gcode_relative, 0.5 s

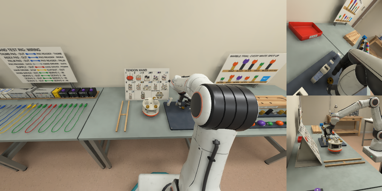R 628 -177 36, 0 0 -100, 29 -96 0, 18, tips 21 39 177, 22 94 178, 9 62 105, -14 57 94, -30 56 84. Base. Camera 28 157 620, 78 1 -62, 1 -100 0

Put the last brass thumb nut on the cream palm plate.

G91 G1 X0.1 Y-0.7 Z-11.3 A0.0 B0.0 C0.0 S14.1
M100 (thumb) 1.0 3.1 0.5
M100 (index) 0.3 -3.5 0.1
